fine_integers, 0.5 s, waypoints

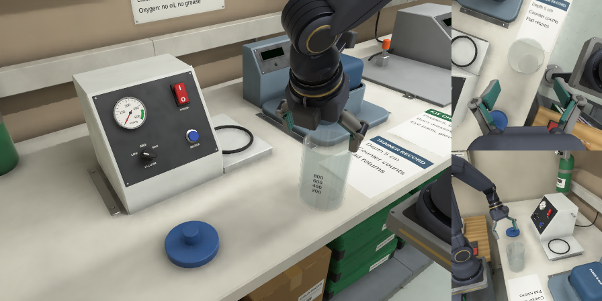R 308 104 177, 23 -44 -87, -92 -39 -4, 96. Camera -7 476 465, 71 -43 -56, -54 -84 -4
30754,10404,17665,23441,-15673,6511,9596

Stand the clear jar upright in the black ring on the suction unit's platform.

32587,6593,12908,23251,-14288,7296,9600
